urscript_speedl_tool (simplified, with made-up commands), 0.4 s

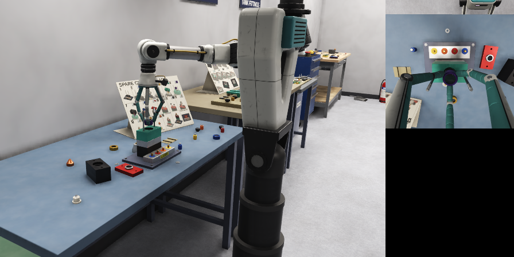R -174 386 1374, 0 100 0, -86 0 -51, 30, tips 0 -20 199, 19 11 199, -19 11 199. Base. Camera 548, 1 29 96, 100 -3 0

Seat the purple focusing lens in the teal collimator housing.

speedl(in_tool([0.000, -0.001, 0.003, 0.00, 0.00, 0.00]), a=5)
rq_move(232)
set_thumb([0.000, 0.000, 0.000])
set_index([0.000, 0.000, 0.000])
set_middle([0.000, 0.000, 0.000])
set_base([0.000, 0.000, 0.000])
